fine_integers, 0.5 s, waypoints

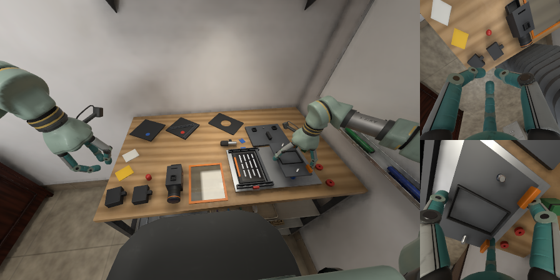R 472 -409 843, 0 0 -100, 0 -100 0, 133, tips 0 -84 145, 59 38 149, -58 38 149. L 402 284 998, 0 -18 -98, 0 -98 18, 20, tips 0 18 147, 16 -9 147, -15 -9 147. Base. Head -6 46. Camera 105 -9 1365, 69 -7 -72, -10 -100 0
47250,-40924,84259,31412,78,17,13292,0,-8369,14527,5867,3833,14910,-5836,3793,14929,40243,28377,99772,29643,33,66,1994,0,1797,14678,1581,-896,14691,-1526,-912,14663,0,0,0,-996,7987

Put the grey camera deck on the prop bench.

47180,-40875,84309,31429,105,-2,11584,0,-6706,15056,5311,2065,14891,-5386,2016,14908,40261,28378,99763,29640,34,63,1955,0,1803,14678,1545,-856,14712,-1561,-853,14674,0,14,1,-996,7962
